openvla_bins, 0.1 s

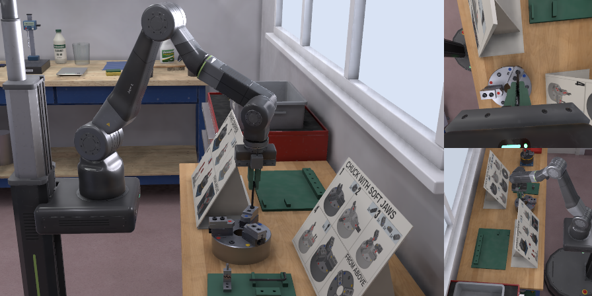R 90 105 1570, -2 88 47, 100 -2 8, 5. Base. Camera 805, 1 -94 -33

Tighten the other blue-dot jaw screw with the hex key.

129 127 129 125 125 126 1 128 128 128
